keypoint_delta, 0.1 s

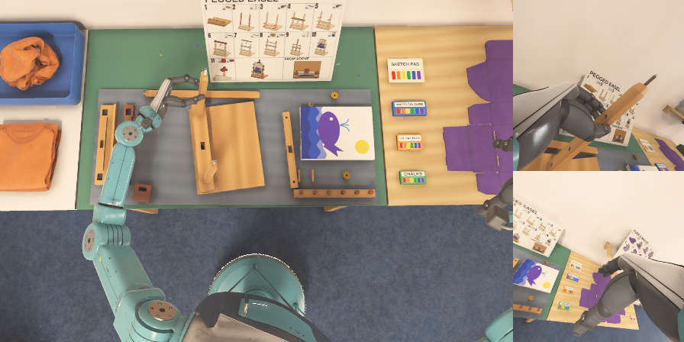R 386 557 90, 0 100 0, 37 0 93, 96, tips 15 -12 123, 21 106 124, 4 106 125. L -153 916 387, 97 21 14, 14 1 -99, 17, tips 15 -31 125, 24 -63 126, 6 -63 125. Base. Camera 1154, 0 98 18, 100 0 0

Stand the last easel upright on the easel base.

L495521498498499516502499488t500485495i499509497m500508497 B500500500
